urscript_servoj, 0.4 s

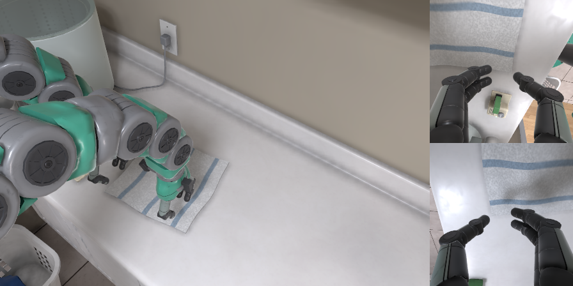R joints -7 9 -7 22 14 20 -10, 613 -74 89, 8 2 -100, 95 30 9, 36, tips 0 -29 144, 12 24 145, -12 24 145. L joints -14 6 3 26 -9 18 34, 558 118 90, 8 3 -100, -95 -29 -9, 36, tips 0 29 144, 12 -24 145, -12 -24 145. Camera 353 -424 796, 49 45 -75, 70 -72 3
servoj([-0.1232, 0.1587, -0.1176, 0.3796, 0.2409, 0.3536, -0.1695]) # right
rq_move(183) # right
set_thumb([0.000, -0.029, 0.144]) # right
set_index([0.012, 0.024, 0.145]) # right
set_middle([-0.012, 0.024, 0.145]) # right
servoj([-0.2506, 0.1107, 0.0442, 0.4463, -0.1599, 0.3174, 0.6020]) # left
rq_move(183) # left
set_thumb([0.000, 0.029, 0.144]) # left
set_index([0.012, -0.024, 0.145]) # left
set_middle([-0.012, -0.024, 0.145]) # left

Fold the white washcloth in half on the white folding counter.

servoj([-0.1257, 0.1608, -0.1167, 0.3833, 0.2414, 0.3467, -0.1706]) # right
rq_move(164) # right
set_thumb([0.000, -0.032, 0.146]) # right
set_index([0.012, 0.031, 0.147]) # right
set_middle([-0.012, 0.031, 0.147]) # right
servoj([-0.2481, 0.1124, 0.0436, 0.4507, -0.1585, 0.3102, 0.6047]) # left
rq_move(164) # left
set_thumb([0.000, 0.032, 0.146]) # left
set_index([0.012, -0.030, 0.147]) # left
set_middle([-0.012, -0.030, 0.147]) # left
